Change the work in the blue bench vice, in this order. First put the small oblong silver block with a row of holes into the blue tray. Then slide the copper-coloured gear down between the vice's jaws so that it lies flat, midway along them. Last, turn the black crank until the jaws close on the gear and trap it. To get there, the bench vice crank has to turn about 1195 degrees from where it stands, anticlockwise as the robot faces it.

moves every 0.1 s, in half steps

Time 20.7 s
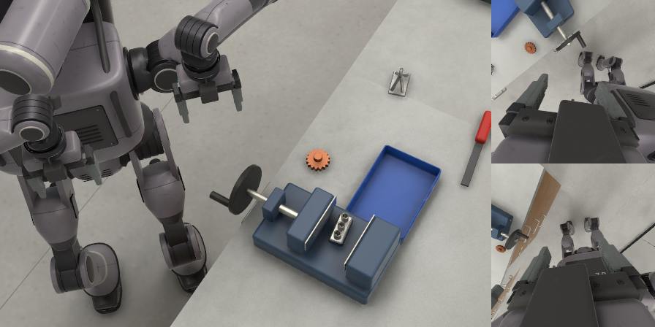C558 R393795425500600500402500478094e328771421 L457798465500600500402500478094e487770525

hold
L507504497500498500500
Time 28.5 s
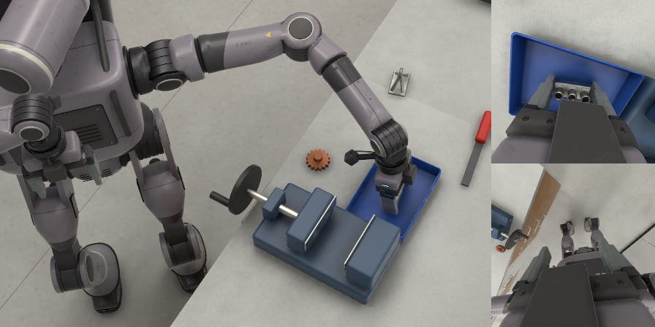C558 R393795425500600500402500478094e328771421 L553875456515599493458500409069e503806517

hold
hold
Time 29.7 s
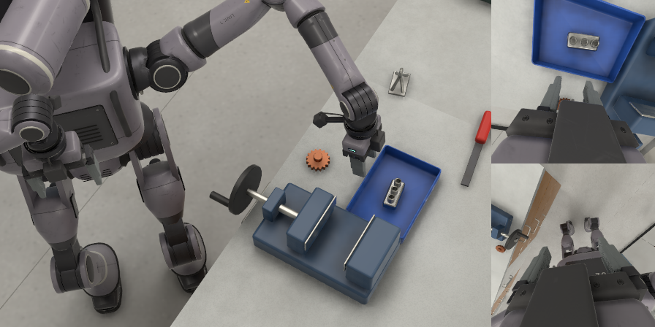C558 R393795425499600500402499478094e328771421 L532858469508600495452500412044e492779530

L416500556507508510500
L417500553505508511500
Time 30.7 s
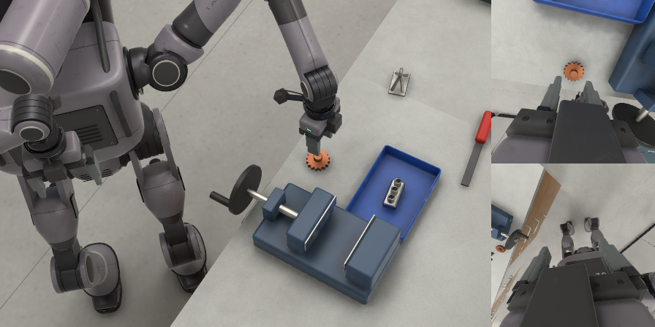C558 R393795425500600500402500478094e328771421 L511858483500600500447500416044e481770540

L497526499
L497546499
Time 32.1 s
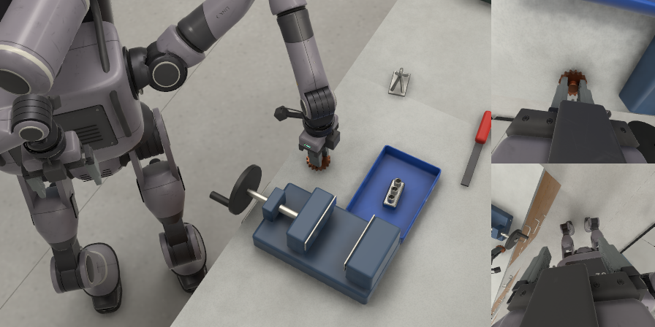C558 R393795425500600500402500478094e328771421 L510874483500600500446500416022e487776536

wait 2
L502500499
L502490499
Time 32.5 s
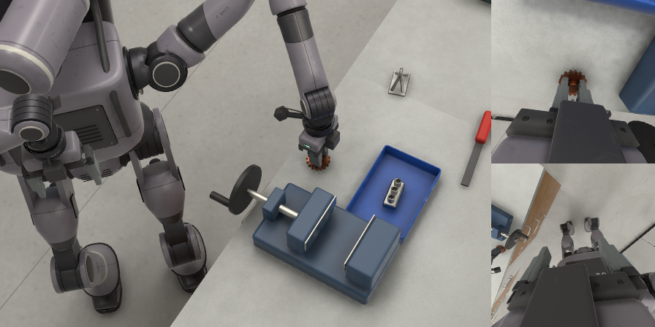C558 R393795425500600500402500478094e328771421 L510874483500600500446500416020e487776536

L502474499
L502444499
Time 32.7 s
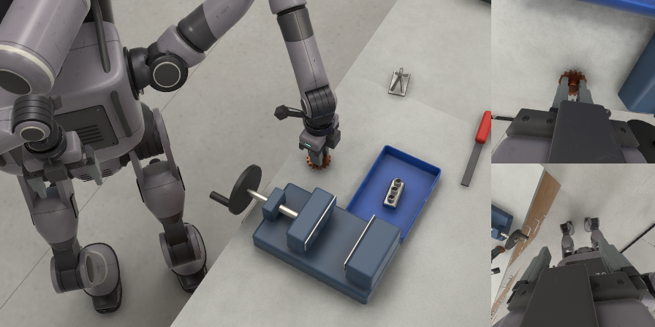C558 R393795425499600500402499478094e328771421 L510872483500600500446500416020e486775536

L504420500
L502410499
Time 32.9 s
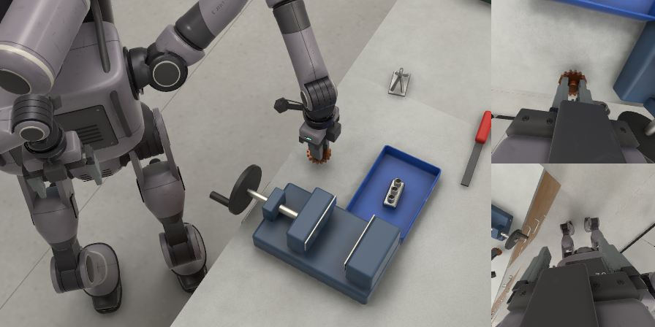C558 R393795425499600500402499478094e328771421 L511864483500600500446500416020e483772539

L497414499
L496434500
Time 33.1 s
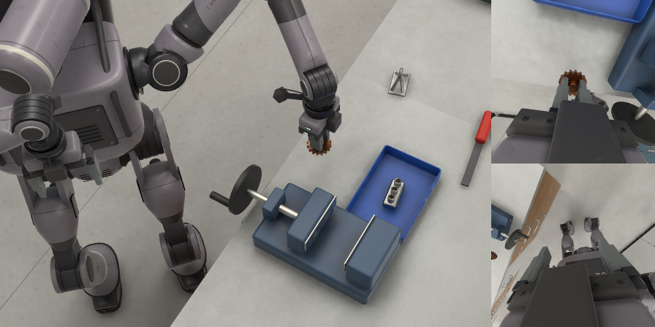C558 R393795425499600500402499478094e328771421 L510855483500600500446500416020e480770541

L498456501e493506517
L500480500e502514513
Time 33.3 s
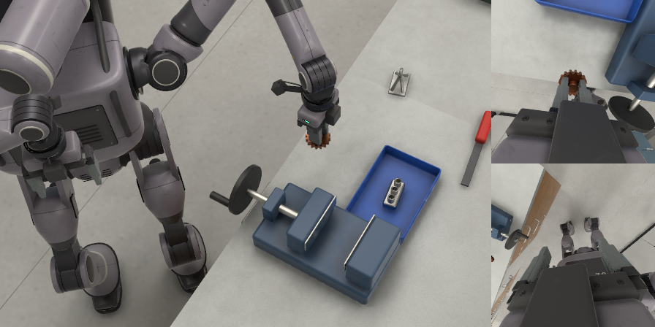C558 R393795425500600500402500478094e328771421 L510850483500600500446500416020e479770543

hold
hold
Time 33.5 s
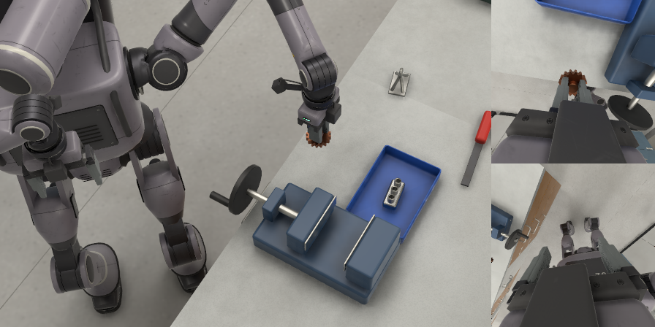C558 R393795425499600500402499478094e328771421 L510849483500600500446500416020e479771544

hold
L500482496
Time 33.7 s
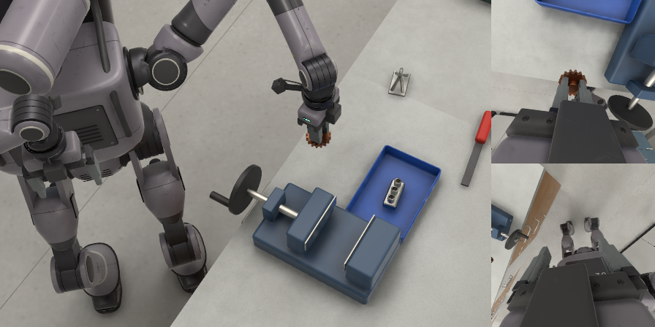C558 R393795425500600500402500478094e328771421 L510849483500600500446500416020e479771544

L501466484
L507460454
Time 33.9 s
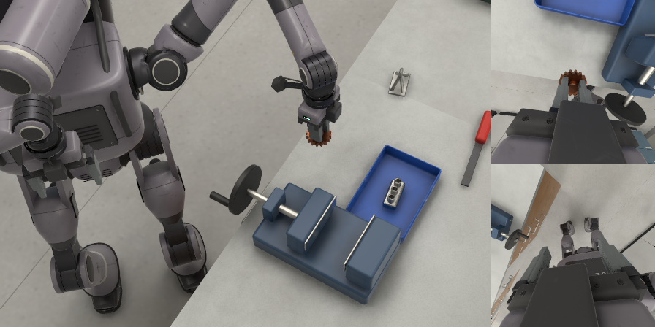C558 R393795425500600500402500478094e328771421 L511844480500600500446500416020e479770543

L512466423
L518476400e550514425
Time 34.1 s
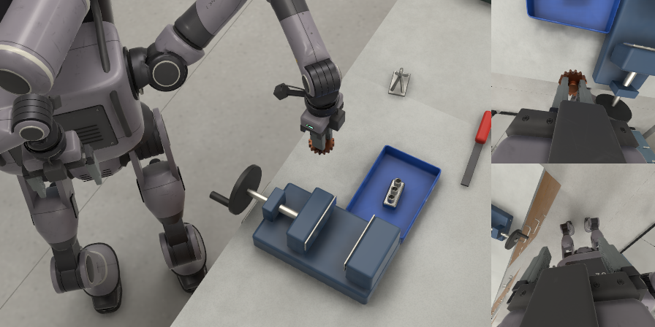C558 R393795425500600500402499478094e328771421 L512841471500600500446500416020e483771538

L520484390e552518410
L519486388e545518405
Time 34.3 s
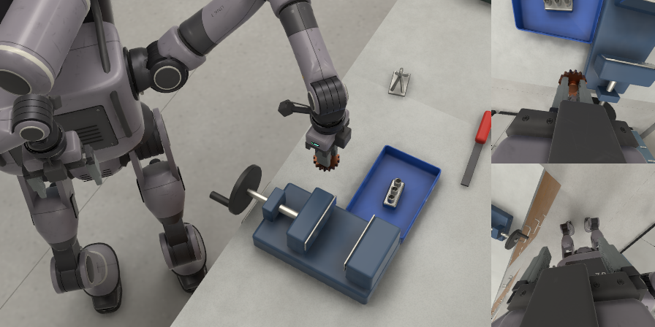C558 R393795425500600500402499478094e328771421 L514840462499600501446500416020e489773528

L518486391e533512402
L517486392e520508399
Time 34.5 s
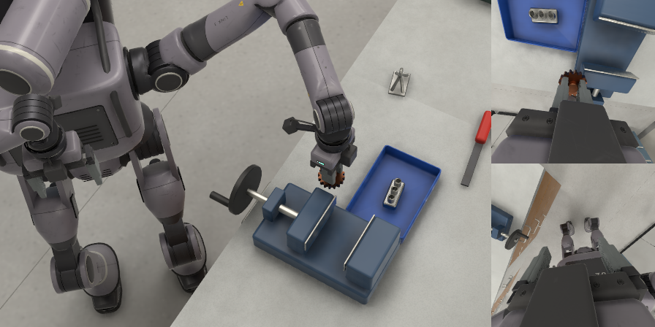C558 R393795425500600500402499478094e328771421 L516838448499600501447500416020e492774518

L518488391e510504393
L516506395e501504391
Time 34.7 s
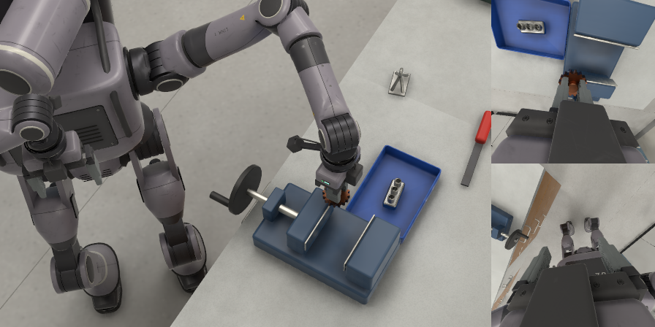C558 R393795425500600500402499478094e328771421 L518838436499600501447500415020e493775506

L512528401
L508556425
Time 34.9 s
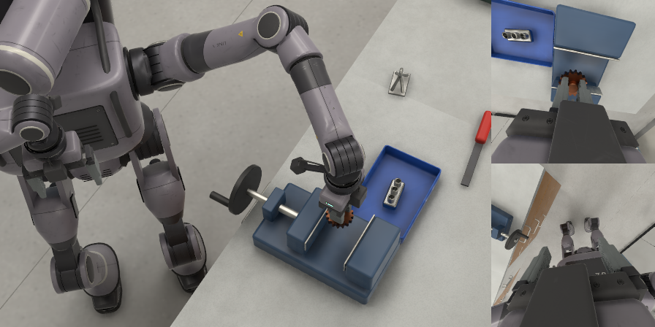C558 R393795425500600500402500478094e328771421 L519842426499600501447500415020e493776495

L506578453
L506582480
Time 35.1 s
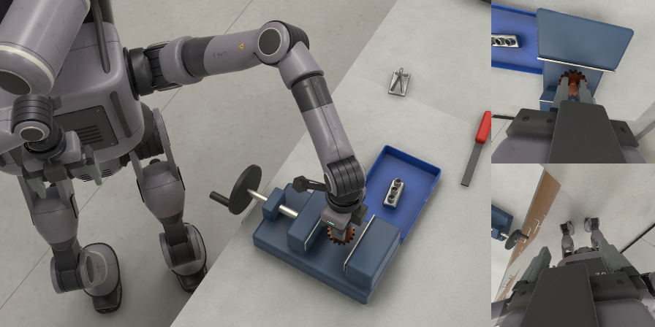C558 R393795425500600500402500478094e328771421 L519851423499600501447500415020e493779488

L505572491
L501552497
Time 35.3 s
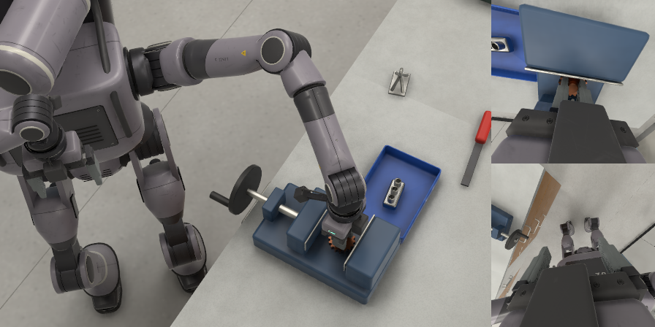C558 R393795425500600500402500478094e328771421 L520859422499600500446500416020e494782486

L500536500500502500518
L501518502
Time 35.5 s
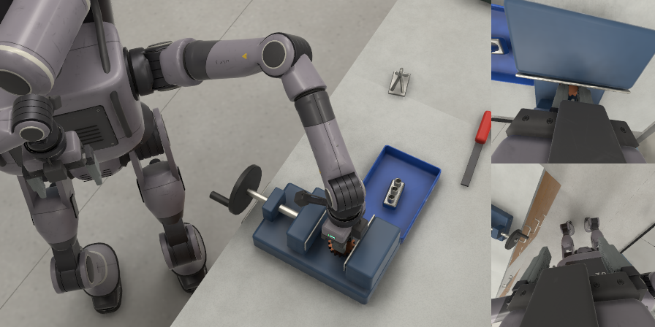C558 R393795425500600500402500478094e328771421 L520862422499600500446500416020e494783485

L501506502500500500500
L501506502
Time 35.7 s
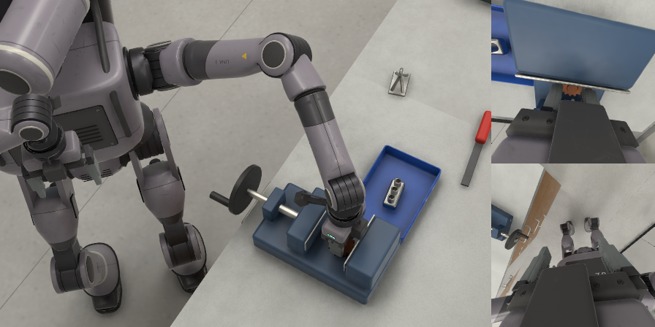C558 R393795425500600500402500478094e328771421 L520862422500600500446500416038e494783485

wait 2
R502498499 L501502502
R502488499e500488500 L501494502e500488500
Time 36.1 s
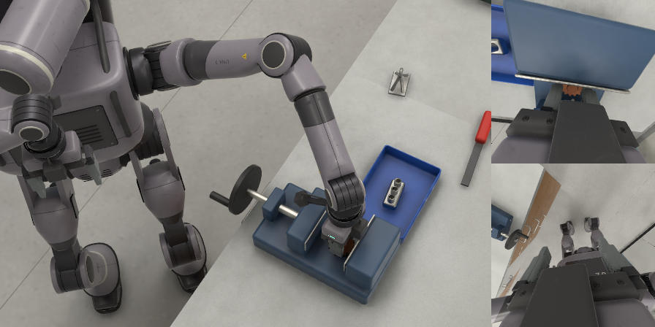C558 R393795425500600500402500478094e328771421 L520862422500600500446500416038e494783485

R500472500e500472500 L501476502e500472500
R498458501e500458500 L500458500e501460502
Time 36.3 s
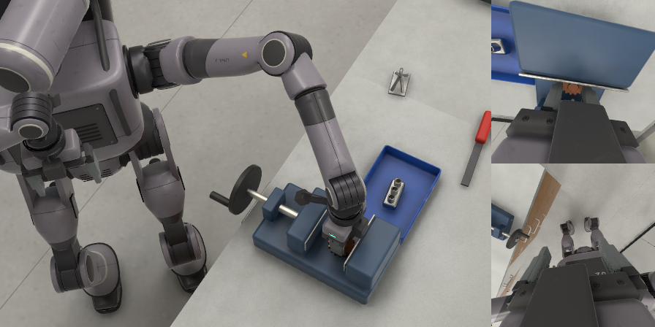C558 R393792425499600500402499478094e328769421 L520859422499600500446500416038e494781485

R498448501e502452504 L500446500e499454503
R500448500e502454504 L500448500e499454503
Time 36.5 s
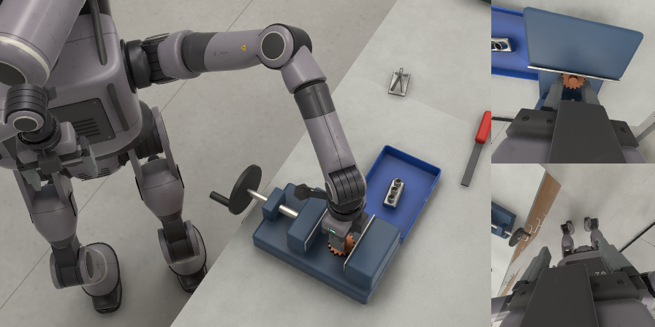C558 R393788425500600500402500478094e328764421 L520855422499600500446500416038e494776486

R500456500e501458502 L500456500e500458500
R500462500e500460500 L500462500e500460500
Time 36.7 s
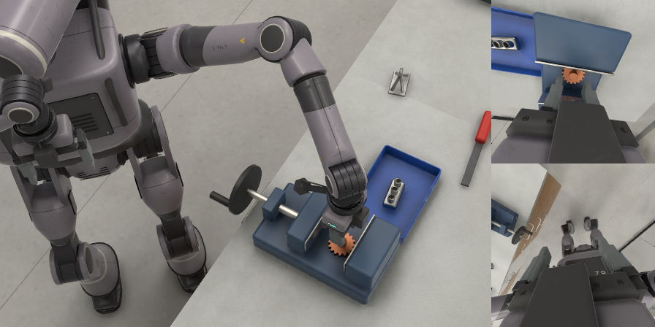C558 R393782425500600500402500478094e328759422 L520849422499600500446500416038e494771486

R500460500e500460500 L500460500e500460500
R500460500e500460500 L500460500e500460500
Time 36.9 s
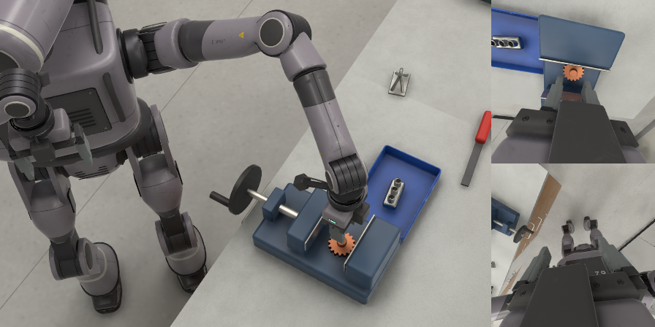C558 R393779425500600500402500478094e328755422 L520846422499600500446500416038e494767486

R500460500e500460500 L500460500e500460500
R500462500e500460500 L500462500e500460500
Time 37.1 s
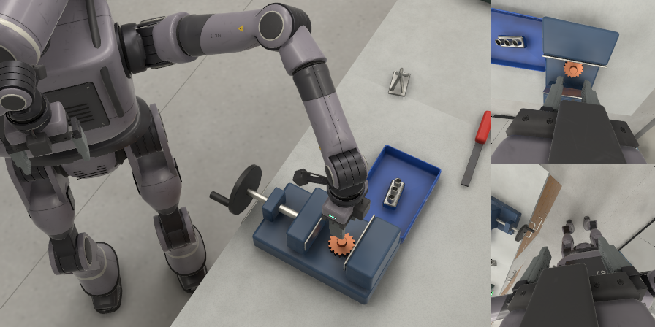C558 R393773425500600500402500478094e328750422 L520840422499600500446500416038e494762486

R500470500e498464496 L500470500e501462497
R500484500e497476493 L500484500e501474497
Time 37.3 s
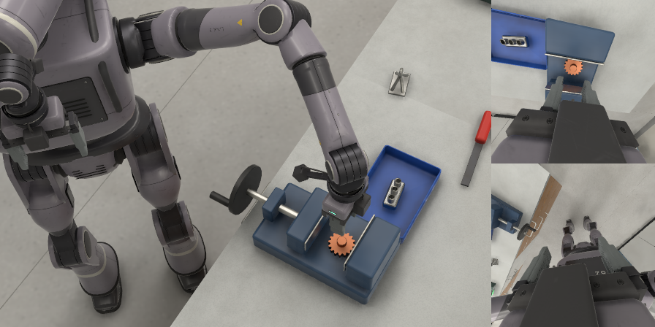C558 R393770425500600500402500478094e328746421 L520837422499600500446500416038e494758485

L500496500
hold
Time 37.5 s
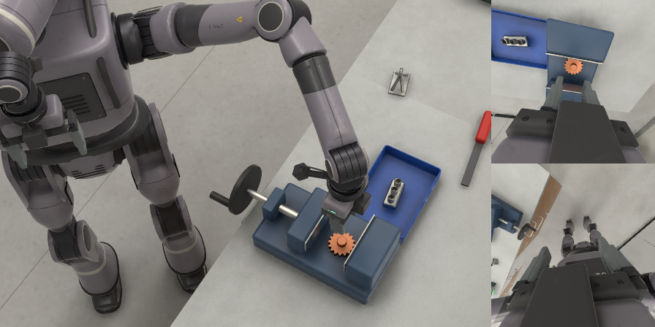C558 R393769425500600500402500478094e328745421 L520836422499600500446500416038e494757485

hold
hold
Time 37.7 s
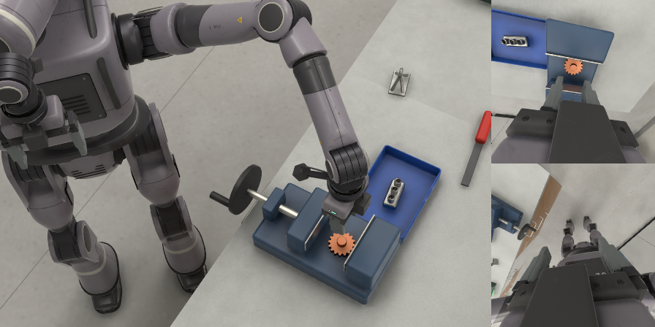C558 R393769425499600500402500478094e328745421 L520836422499600500446500416038e494757485

R500498500 L500492504494494496500
L498488510488486493500
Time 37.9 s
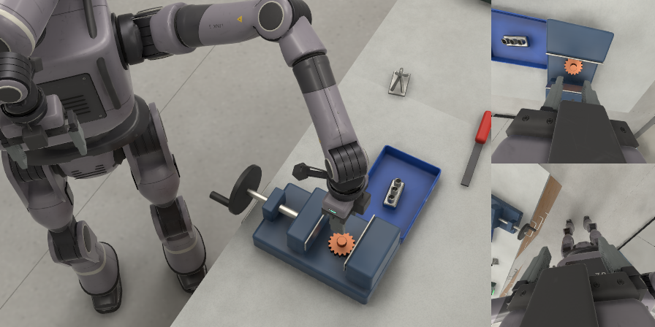C558 R393769425500600500402500478094e328745421 L520836422500600499447499415038e494757487

L495484518480478492500
L493484523478476491500
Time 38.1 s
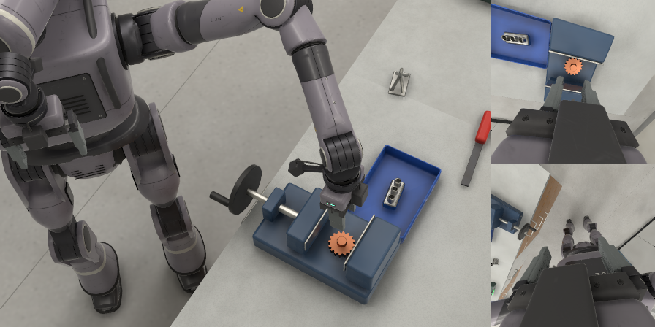C558 R393769425500600500402500478094e328745421 L519834424504600492454495411038e495755493

L491488531476474492500
L489492537474474492500
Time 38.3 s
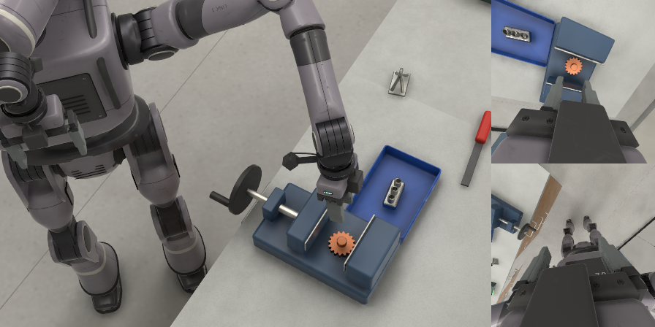C558 R393769425500600500402500478094e328745421 L519832427509598484462488408038e496754502

L486498540471476496500
L483504544470476499500e488490586
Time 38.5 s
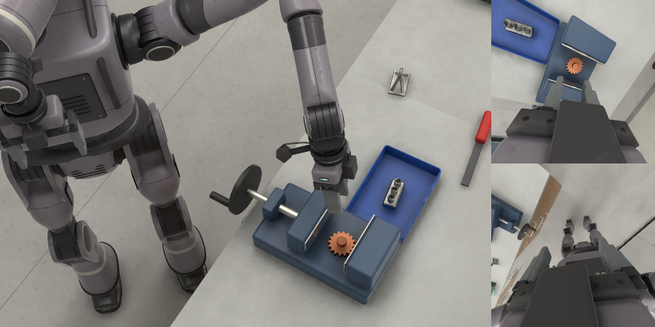C558 R393769425500600500402500478094e328745421 L517832431512597477469481407038e496754512

L480514550470478501500e477476576
L476522560469480504500e468466571
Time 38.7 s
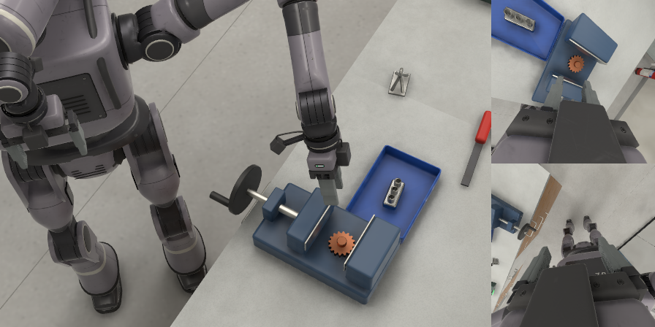C558 R393769425499600500402500478094e328745421 L515834437514592464478468408038e494751520

L473530569468484507500
L469538575467486509500
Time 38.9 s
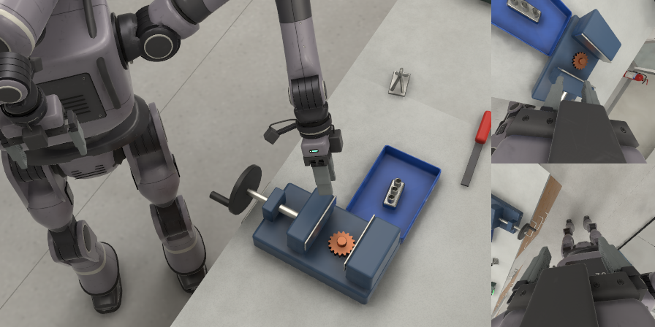C558 R393769425500600500402500478094e328745421 L512836444515588454485456411038e490748527

L466544576467490514500
L461546576467492514500
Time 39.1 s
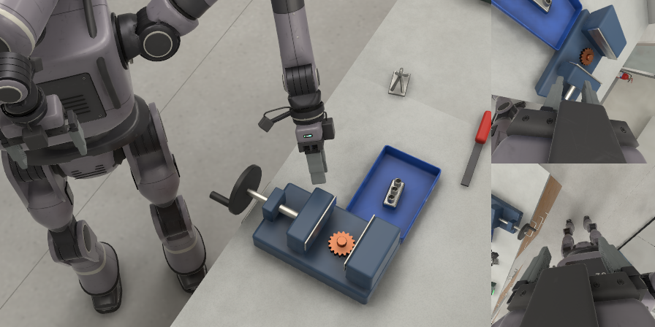C558 R393769425500600500402500478094e328745421 L509840450514583447489448415038e487746533

L456550570467496514500
L450554566467498514500
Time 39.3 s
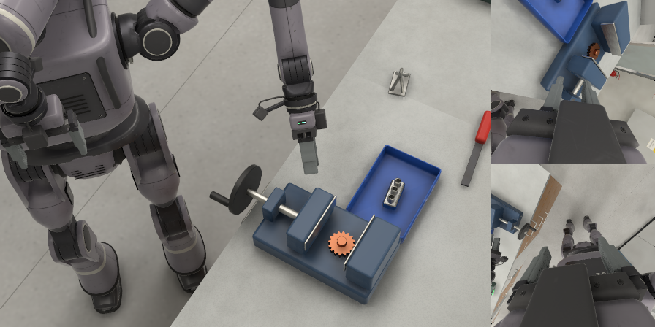C558 R393769425500600500402500478094e328745421 L504846460511575434495435425038e485747537

L445556560468502516500
L448554558468504516500
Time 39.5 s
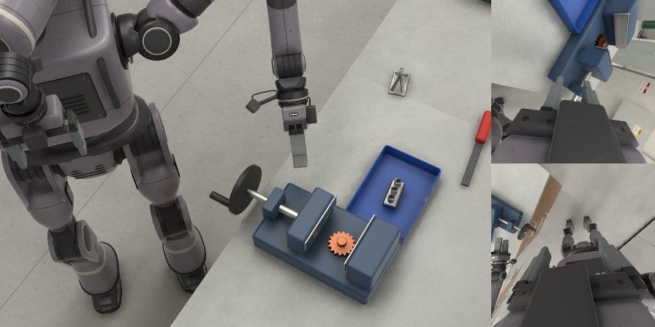C558 R393769425500600500402500478094e328745421 L498852466506566425498425433038e487751539

L445550551467506514500
L439544545465506515500
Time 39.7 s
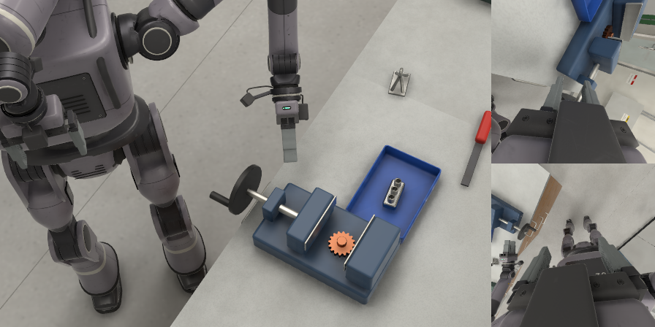C558 R393769425500600500402500478094e328745421 L492857472501557418501418443038e491757538

L439540534466508512500
L436536524465508510500
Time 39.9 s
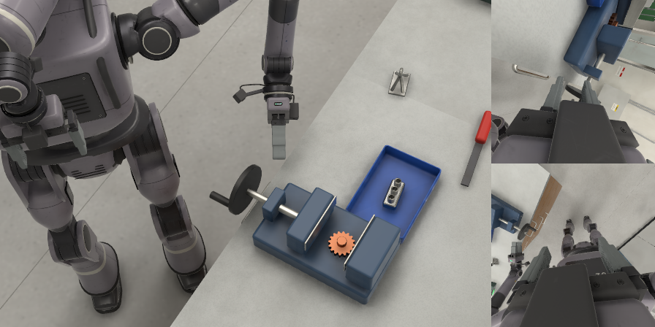C558 R393769425500600500402500478094e328745421 L486862476496546411504411454038e495765535

L434526510464508508500
L429518501463506507500
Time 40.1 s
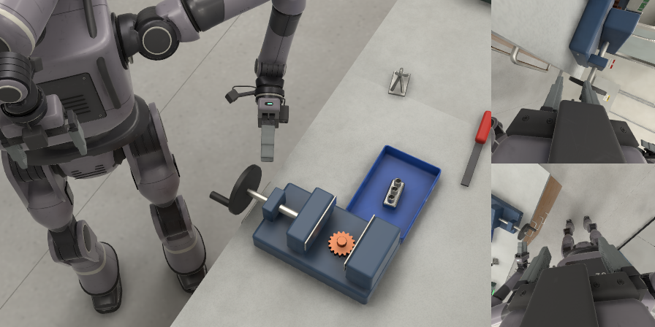C558 R393769425500600500402500478094e328745421 L479865477492533406506406466038e499776531

L427508486462506505500
L425498474463504502500
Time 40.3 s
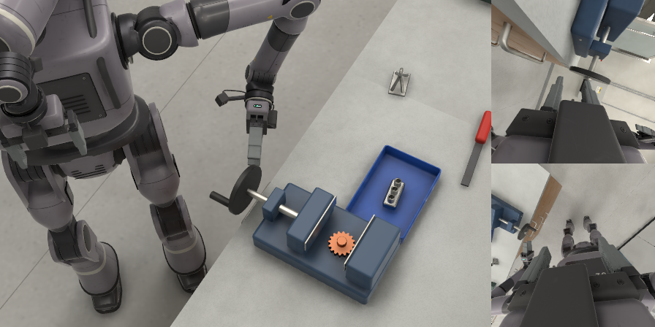C558 R393769425500600500402500478094e328745421 L471866476489520403507402479038e501787526

L422484453462502500500
L422472440464500500500
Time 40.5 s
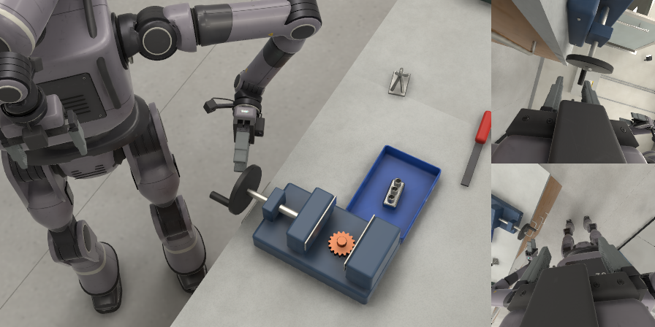C558 R393769425500600500402500478094e328745421 L462864472488506401508401493038e501797521

L438468441472500498500
L458472454480498496500
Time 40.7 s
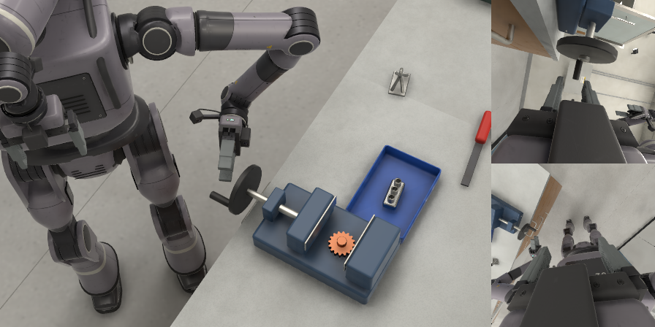C558 R393769425500600500402500478094e328745421 L455861465489495401507400504038e501803517

L476484474488498497500
L491494491496500500500
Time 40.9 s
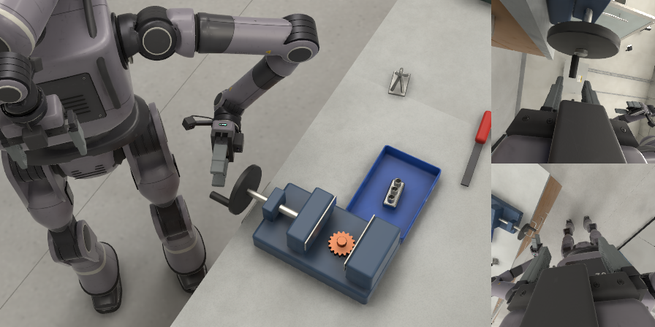C558 R393769425500600500402500478094e328745421 L453859462489491401506401508038e500806515

hold
hold
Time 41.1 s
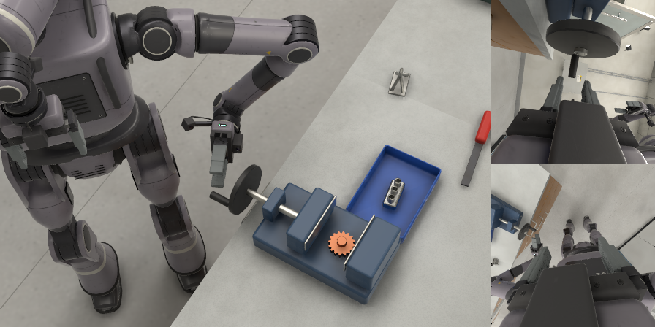C558 R393769425500600500402500478094e328745421 L452859462489490401506401509038e500806515

L498500487500500500496
L497498470
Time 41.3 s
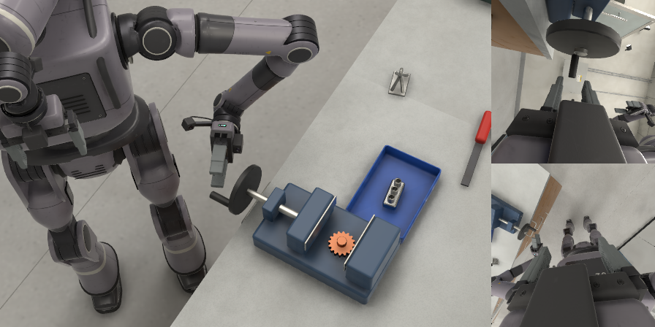C558 R393769425500600500402500478094e328745421 L452859461489490401506401509038e500806515

L496496451
L495494440500500500506
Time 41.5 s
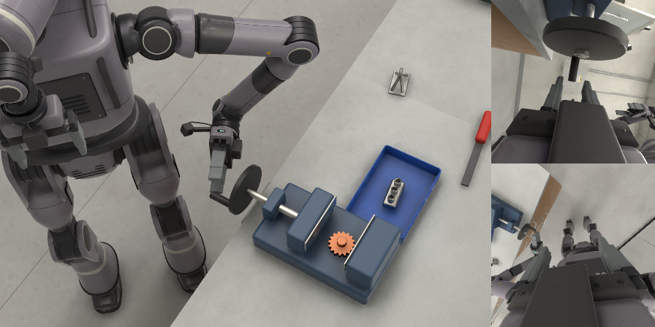C558 R393769425500600500402500478094e328745421 L452859456489490401506401510034e500806514

L494494447
L496496464
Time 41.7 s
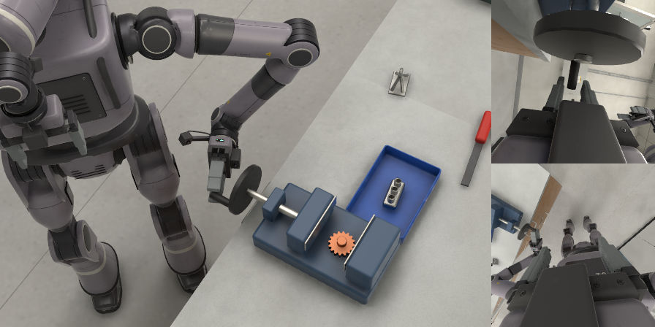C558 R393769425500600500402500478094e328745421 L451858450489490401506401510034e500806513

L498498483
hold
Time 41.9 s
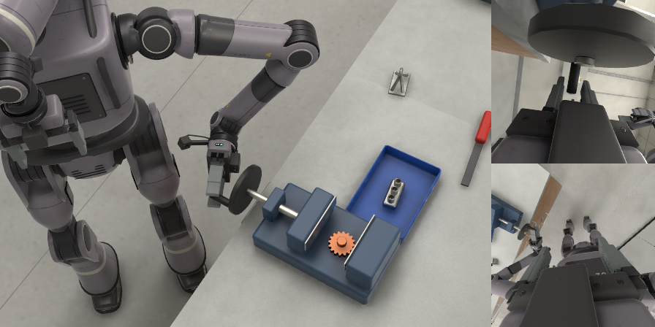C558 R393769425500600500402500478094e328745421 L451858448489490401506401510034e500807512

hold
L501500502500500500482
hold
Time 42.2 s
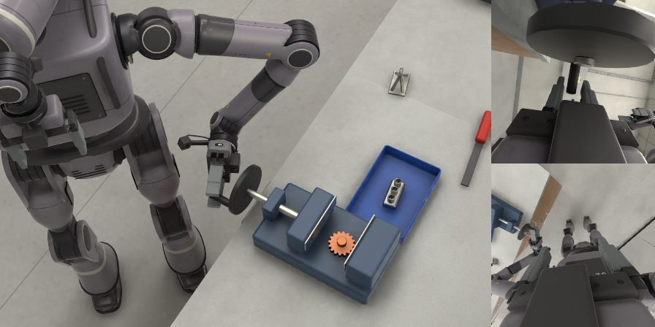C558 R393769425500600500402500478094e328745421 L451857448489490401506401510034e500807512

hold
hold
